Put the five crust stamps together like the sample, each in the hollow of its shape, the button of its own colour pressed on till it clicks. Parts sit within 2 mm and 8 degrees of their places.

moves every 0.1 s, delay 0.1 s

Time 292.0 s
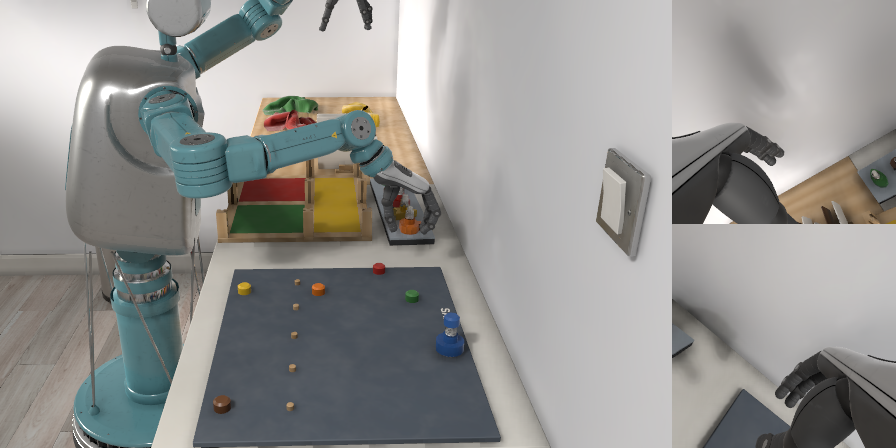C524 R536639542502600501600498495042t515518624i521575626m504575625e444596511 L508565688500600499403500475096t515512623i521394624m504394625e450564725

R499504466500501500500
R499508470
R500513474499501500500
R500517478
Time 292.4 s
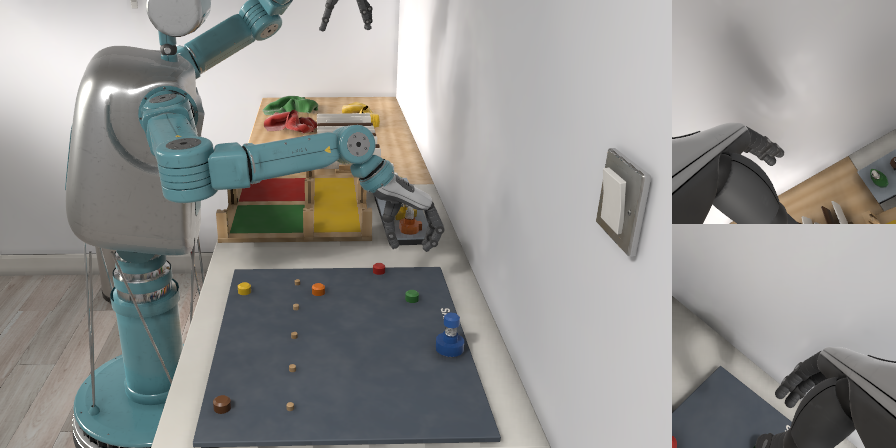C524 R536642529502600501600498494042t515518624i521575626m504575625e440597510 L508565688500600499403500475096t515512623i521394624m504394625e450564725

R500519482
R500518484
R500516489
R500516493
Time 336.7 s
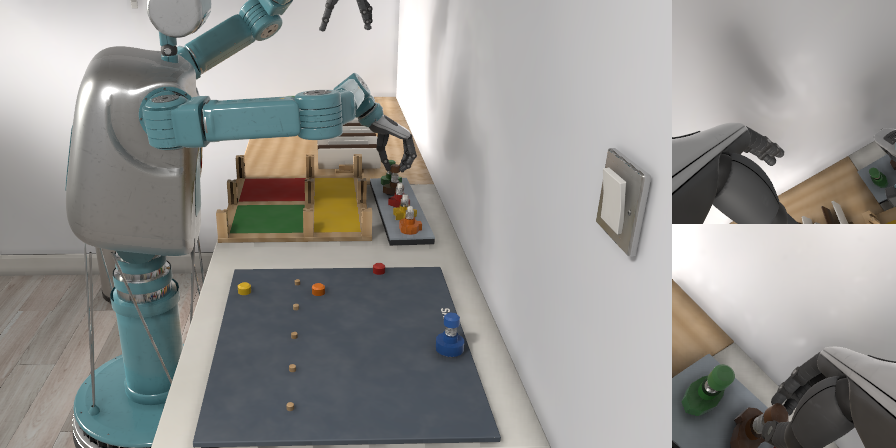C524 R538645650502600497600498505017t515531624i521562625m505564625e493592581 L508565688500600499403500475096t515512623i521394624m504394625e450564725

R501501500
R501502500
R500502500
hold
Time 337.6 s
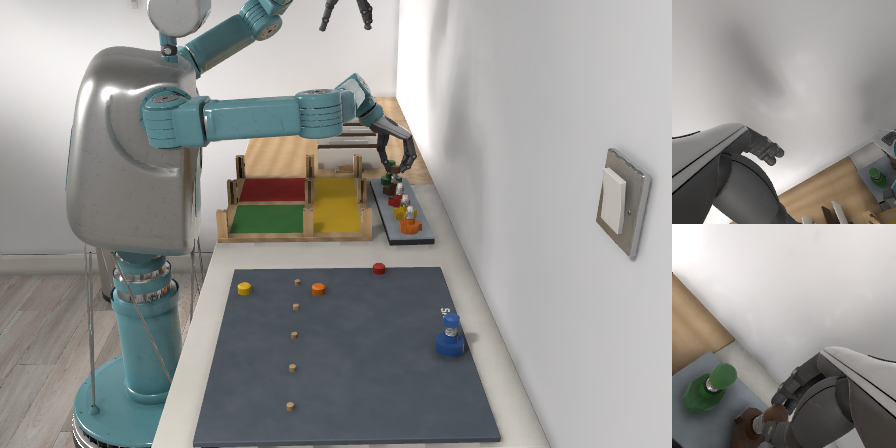C524 R538645651502600496600499505017t515531624i521562625m505564625e493593581 L508565688500600499403500475096t515512623i521394624m504394625e450564725

R500500499501500499500
R500500500
R500501500
hold
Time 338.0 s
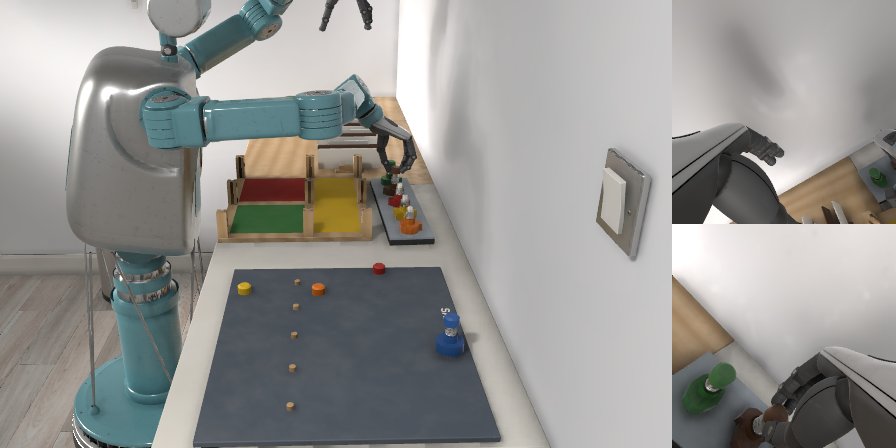C524 R538646650502600497600498505017t515531624i521562625m505564625e493593580 L508565688500600499403500475096t515512623i521394624m504394625e450564725

R500502500
R499502500
R499503500
R500503500
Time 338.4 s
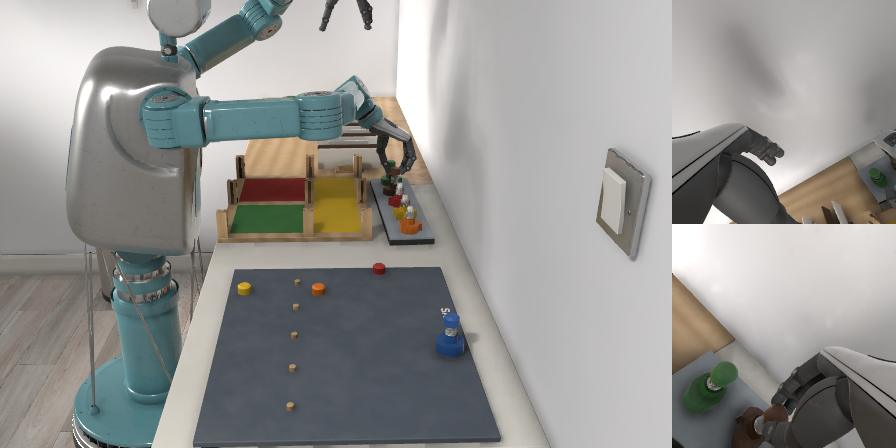C524 R538647650503600497600498505017t515531624i521562625m505564625e493593580 L508565688500600499403500475096t515512623i521394624m504394625e450564725

R500504500
R500503500
R500504500
Rt501508498i499494498m500497499
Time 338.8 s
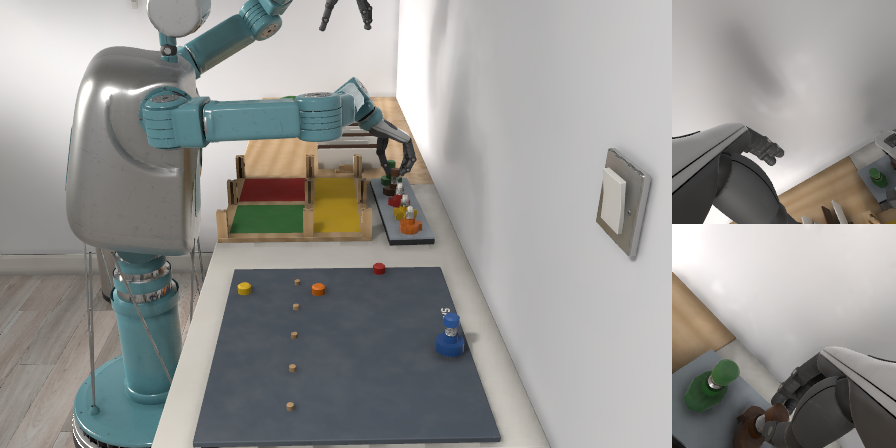C524 R538647650503600497600497505017t515531624i521562625m505563625e493594580 L507565688501600499403500475096t515512623i521394624m504394625e450564725

R500504500t501509498m500496499
Rt501510498i499494498
hold
hold
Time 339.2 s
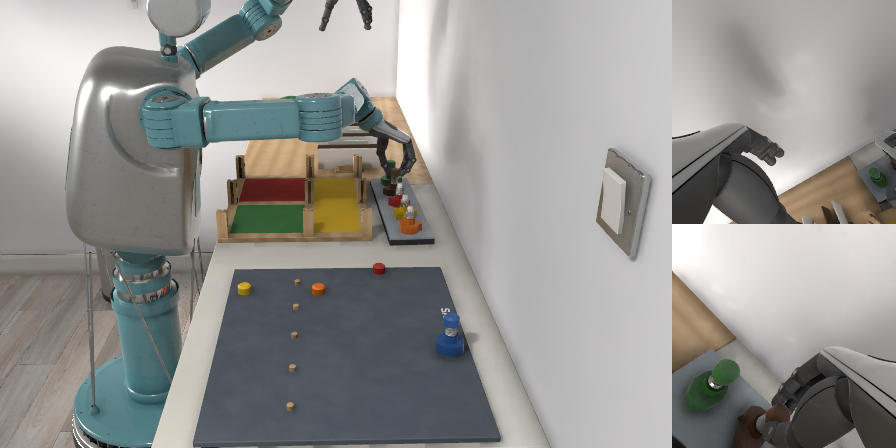C524 R538647650503600497600497505016t515531624i520561625m504563625e493594580 L507565688501600499403500475096t515512623i521394624m504394625e450565725

Rt502509498
Rt501508498i500495499m500497499
Rt501507498i500496499m500498499
R500501499t500506498
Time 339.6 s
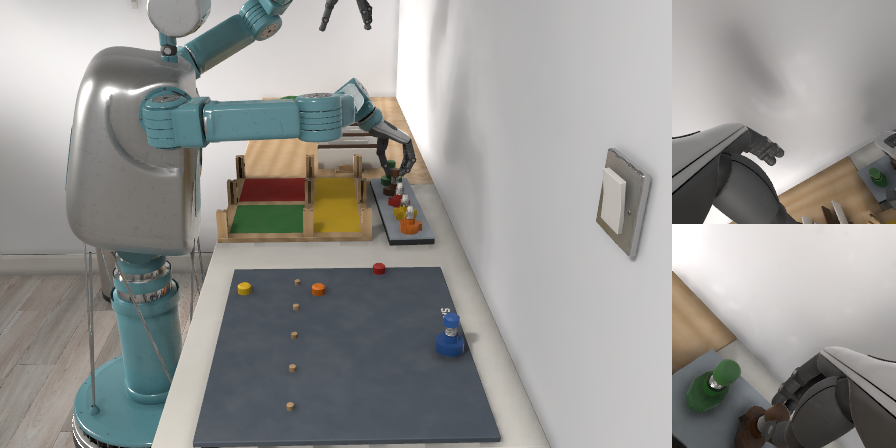C524 R538648651503600497600497506016t515531624i521562625m504563625e493594580 L507565688501600499403500475096t515512623i521394624m504394625e450565725

R500500499t500506499i500496499
R501499500
R501498500501499500500t500508498i500495498
R501498500502498500500
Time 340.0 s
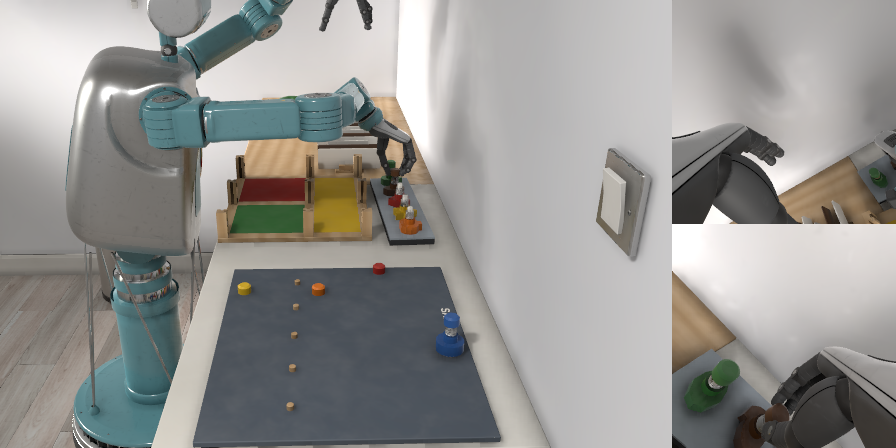C524 R538647650502600498600498506017t515531624i521562625m504563625e493594580 L508565688500600499403500475096t515512623i521394624m504394625e450565725

Rt500506498i500496499
R501499500502499500500
R501500499502499500500t501508498
Rt501509498i499495498m500497499
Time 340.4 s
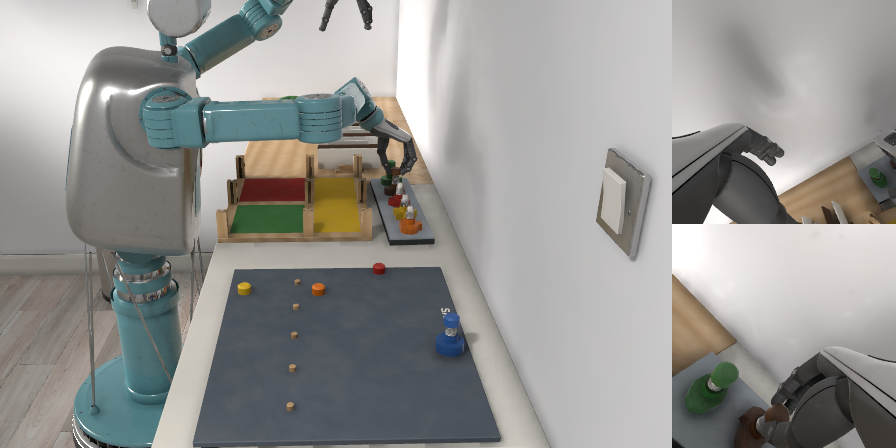C524 R539647650503600500600497508017t515531624i521562625m504563625e493594578 L508565688500600499403500475096t515512623i521394624m504394625e450564725

hold
hold
hold
R500500501500499500500
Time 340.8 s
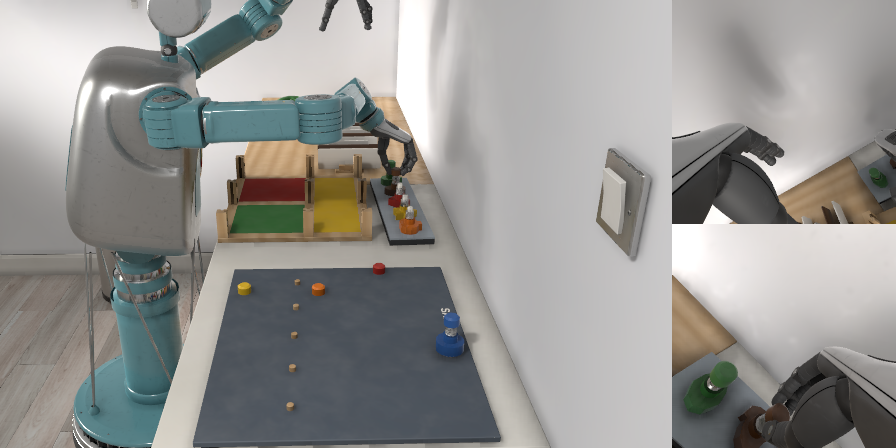C524 R539647650503600501600497508017t515531624i521562625m504563625e493594578 L508565688500600499403500475096t515512623i521394624m504394625e450564725

R499500501500497500500
R499501501500497501500
R500501500500497501500e499497499
hold
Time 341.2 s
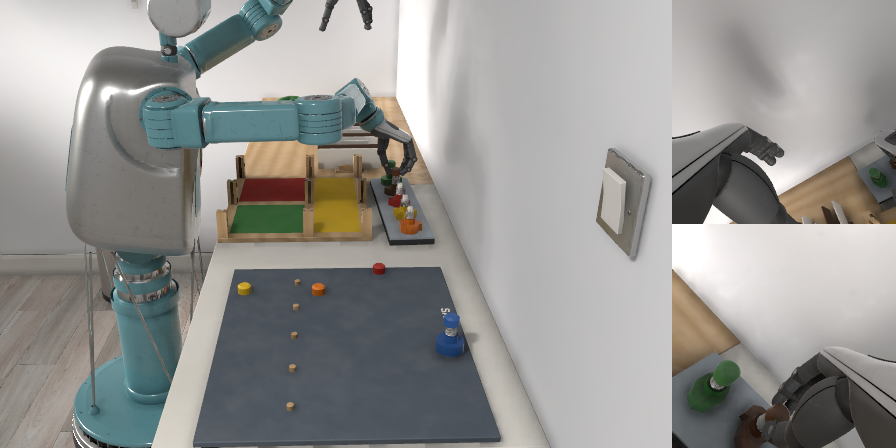C524 R539647651502600501599498512017t515531624i521562625m504563625e492594577 L508565688500600499403500475096t515512623i521394624m504394625e450564725

R500500499
hold
hold
hold
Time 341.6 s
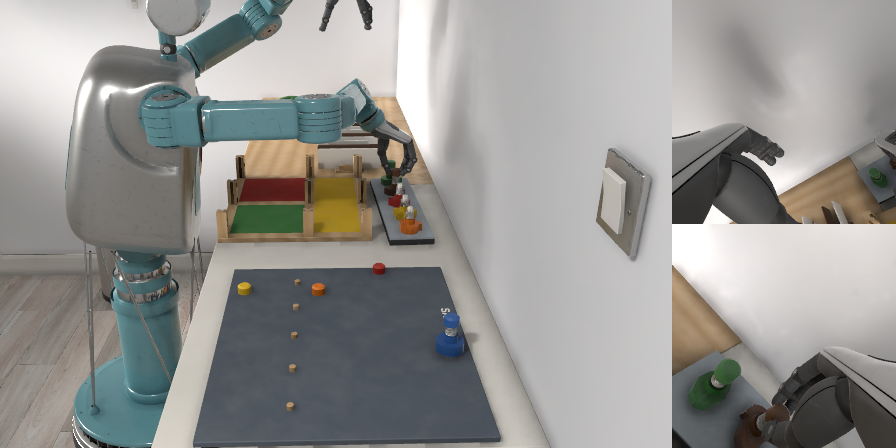C524 R539647650502600501599498512017t515531624i521562625m504563625e492594577 L508565688500600499403500475096t515512623i521394624m504394625e450564725

hold
R500500500499500501500
R500500501498500501500
R500499501498500501500
hold
